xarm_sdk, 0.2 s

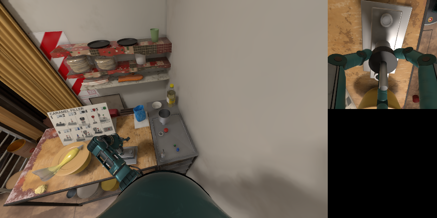R 411 316 975, 0 0 -100, -95 32 0, 47, tips 0 -30 152, 28 16 152, -28 16 152. Base. Head 0 48. Camera 109 -1 1733, 67 0 -74, 0 -100 0
arm.set_servo_cartesian([410.5, 315.7, 974.7, -180.0, 0.2, -108.9])
arm.set_gripper_position(268)
arm.move_thumb(0.0, -30.3, 152.1)
arm.move_index(28.0, 16.2, 151.8)
arm.move_middle(-28.0, 16.2, 151.7)
base.move(0.0, 0.0, 0.0)
head.move(0.1, 48.0)

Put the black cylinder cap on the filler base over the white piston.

arm.set_servo_cartesian([408.9, 317.8, 973.3, -180.2, 0.1, -136.6])
arm.set_gripper_position(182)
arm.move_thumb(0.0, -14.2, 146.2)
arm.move_index(6.9, 6.1, 143.8)
arm.move_middle(-7.2, 5.3, 143.3)
base.move(-0.1, 0.0, 0.0)
